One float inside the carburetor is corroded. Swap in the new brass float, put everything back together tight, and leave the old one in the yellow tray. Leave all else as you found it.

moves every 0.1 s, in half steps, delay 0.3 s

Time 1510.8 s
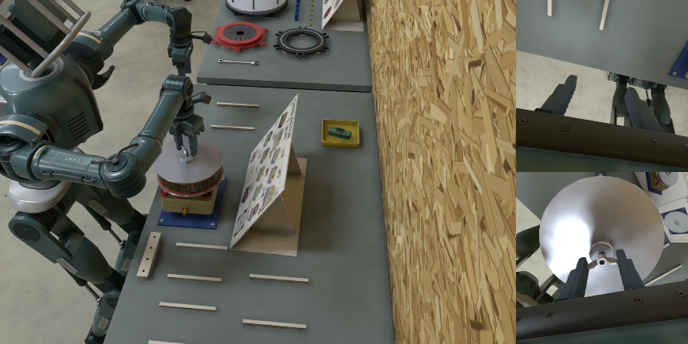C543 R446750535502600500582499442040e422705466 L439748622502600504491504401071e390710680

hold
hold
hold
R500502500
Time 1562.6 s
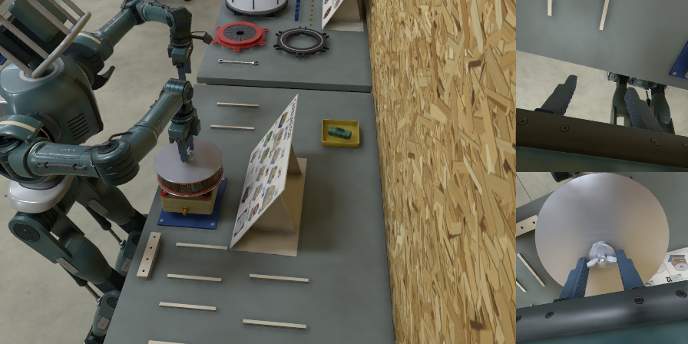C543 R447752535499600501529499596040e420695465 L439748622502600504491504401071e390711680

R500500502500514500500
hold
hold
R500500502500504500500
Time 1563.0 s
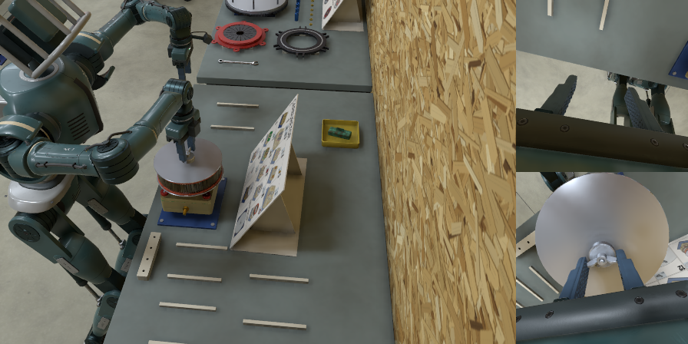C543 R447752535500600501546499589040e420694465 L439748622502600504491504401071e390711680

R500500502500508500500
R500500502500514500500
R500500502500518500500
R500500502500520500500
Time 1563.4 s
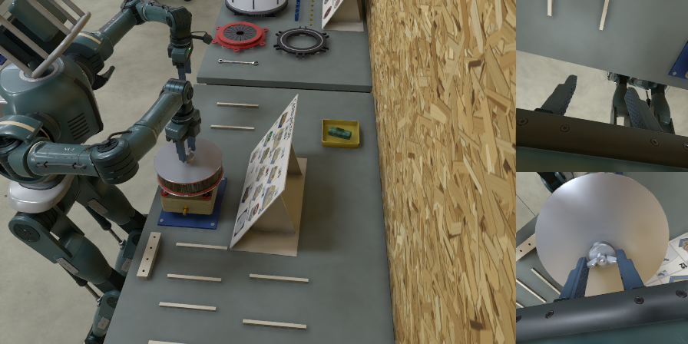C543 R447752535500600501548499588040e420694465 L439748622502600504491504401071e390711680

R500500502500520500500
R500500502500516500500
R500500502500510500500
hold
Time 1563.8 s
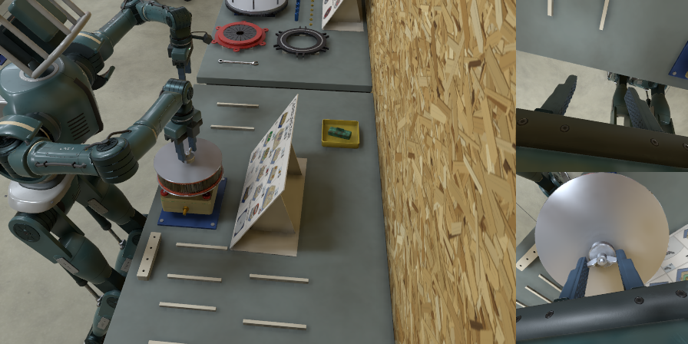C543 R447752535500600501559499581040e419693465 L439748622502600504491504401071e390711680

hold
R500500502500504500500
R500500502500508500500
R500500502500514500500
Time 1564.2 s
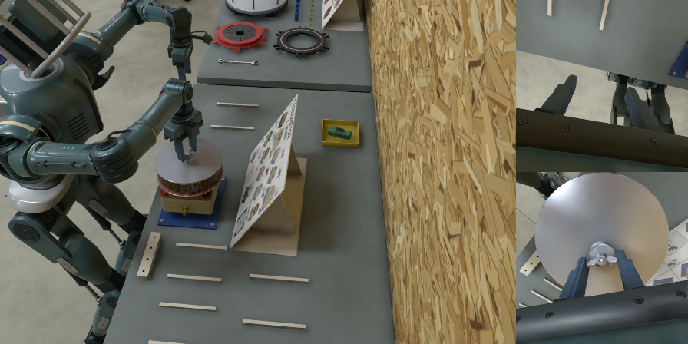C543 R447752535500600501563499577040e419693466 L439748622502600504491504401071e390711680

R500500502500518500500
R500500502500520500500
R500500502500520500500
R500500502500516500500
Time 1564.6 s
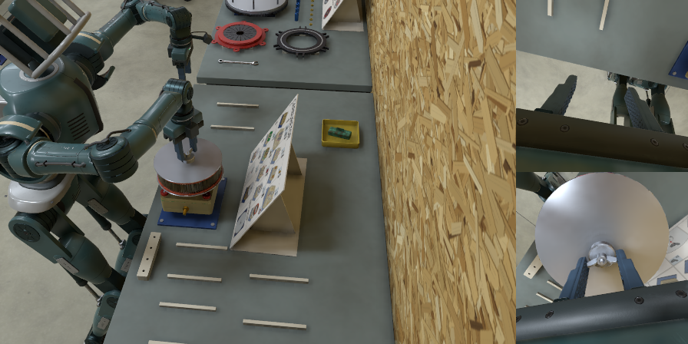C543 R447752535500600501569499573040e419693466 L439748622502600504491504401071e390711680

R500500502500510500500
hold
hold
R500500502500504500500
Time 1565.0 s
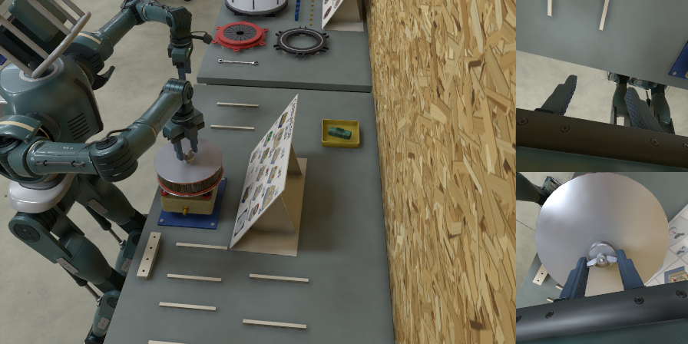C543 R447752535500600501577499564040e419692466 L439748622502600504491504401071e390711680

R500500502500508500500
R500500502500514500500
R500500502500518500500
R500500502500520500500
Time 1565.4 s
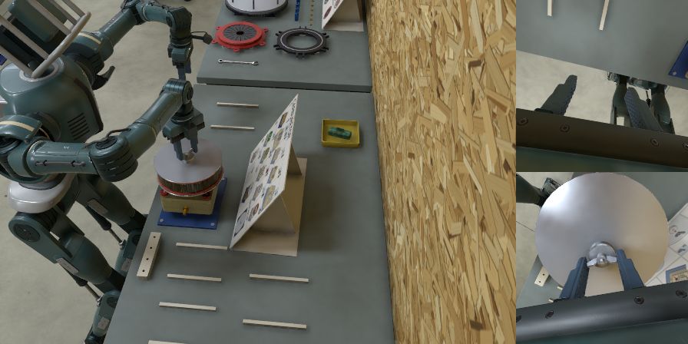C543 R447752535500600501578499562040e419692466 L439748622502600504491504401071e390711680

R500500502500522500500
R500500502500516500500
R500500502500510500500
hold
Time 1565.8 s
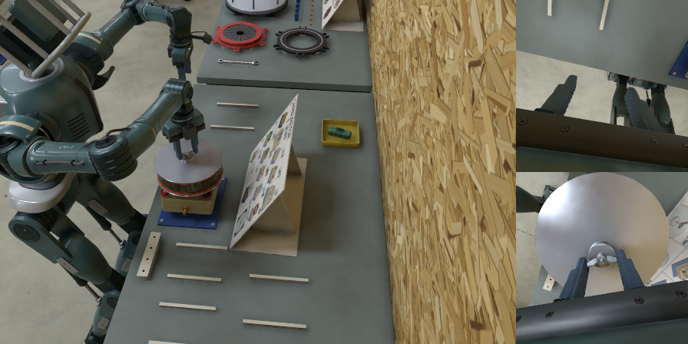C543 R447752535501600501586499552040e419692466 L439748622502600504491504401071e390711680

hold
R500500502502506500500
R500500502502508500500
R500500502500514500500
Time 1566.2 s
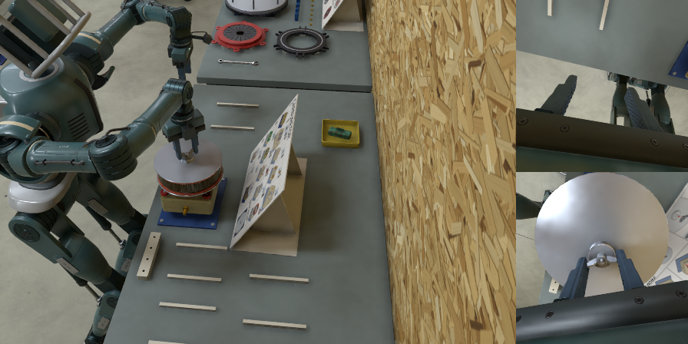C543 R446752535501600501588499547040e419692466 L439748622502600504491504401071e390711680

R500500502500518500500
R500500502500520500500e498490502
R500500502500522500500
R500500502500518500500
